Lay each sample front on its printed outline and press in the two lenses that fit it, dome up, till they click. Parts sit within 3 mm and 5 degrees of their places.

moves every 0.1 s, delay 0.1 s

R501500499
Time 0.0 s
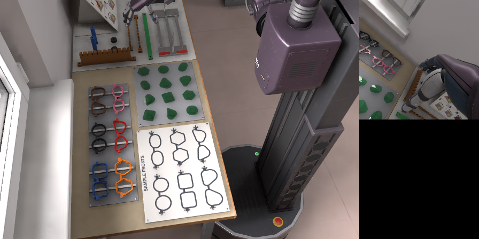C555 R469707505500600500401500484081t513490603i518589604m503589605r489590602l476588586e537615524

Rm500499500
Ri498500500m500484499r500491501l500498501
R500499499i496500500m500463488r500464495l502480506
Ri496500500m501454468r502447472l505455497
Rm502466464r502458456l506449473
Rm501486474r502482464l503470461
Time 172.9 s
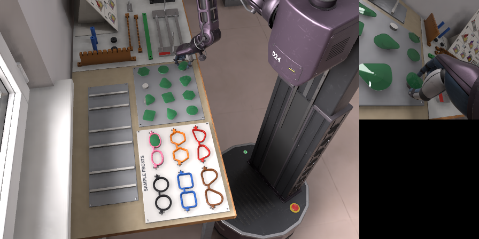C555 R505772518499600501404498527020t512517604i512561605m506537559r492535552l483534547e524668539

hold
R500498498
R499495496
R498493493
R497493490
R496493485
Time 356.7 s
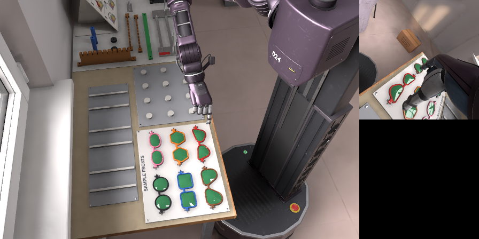C555 R523742437498600497541498409055t512493604i513585605m505537562r492534556l482532550e504674520

hold
hold
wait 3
R500501499
hold
hold
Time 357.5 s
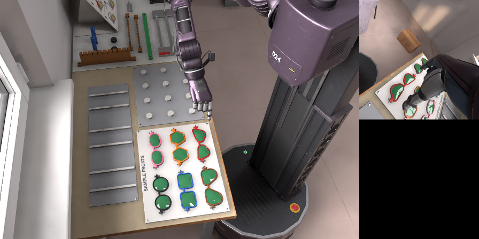C555 R522741438498600497541498409055t512493604i513585605m505537562r492534556l482532550e505672521

hold
hold
hold
hold
hold
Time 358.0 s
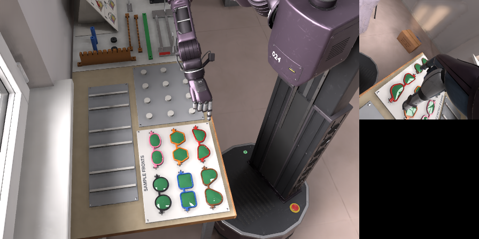C555 R522741438498600497541498409055t512493604i513585605m505537562r492534556l482532550e505672521

hold
hold
hold
hold
hold
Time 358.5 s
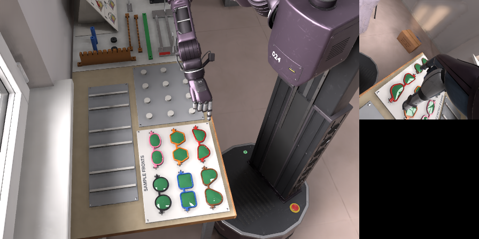C555 R522741438498600497541498409055t512493604i513585605m505537562r492534556l482532550e505672521

done
